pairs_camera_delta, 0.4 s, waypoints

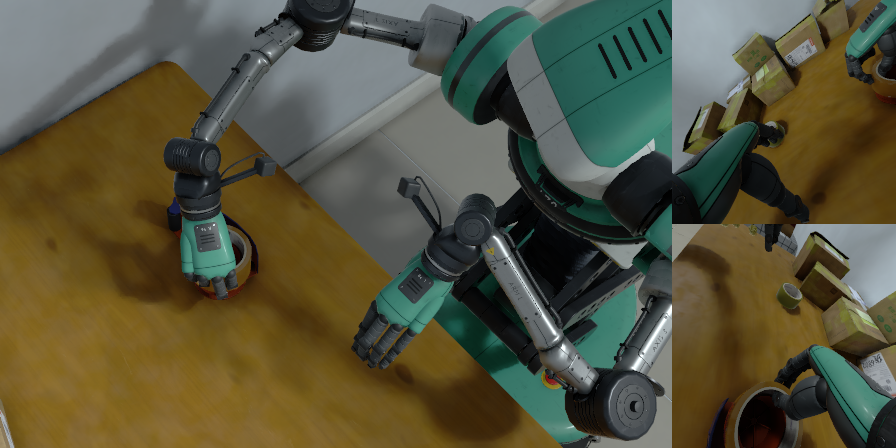R -173 83 1561, -3 45 89, 20 88 -44, 6, tips 16 34 124, 23 55 125, 7 55 124, -10 43 56, -22 42 51. L 77 142 1442, -8 53 85, 74 -53 40, 96, tips 15 12 123, 21 -106 124, 4 -106 125, -13 -107 122, -28 -104 102. Camera 1459, 8 -53 -85

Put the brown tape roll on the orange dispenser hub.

R: position x=-1 y=+1 z=+2 rotation rx=+0.1 ry=+0.0 rz=+0.1 grip=-6 thumb thumb_x=+5 thumb_y=+18 thumb_z=-6 index index_x=-2 index_y=-11 index_z=-4 middle middle_x=-1 middle_y=-3 middle_z=-1 ring ring_x=+0 ring_y=+0 ring_z=+0 little little_x=+1 little_y=-1 little_z=+1 | L: position x=+0 y=+0 z=+0 rotation rx=+0.1 ry=+0.1 rz=-0.2
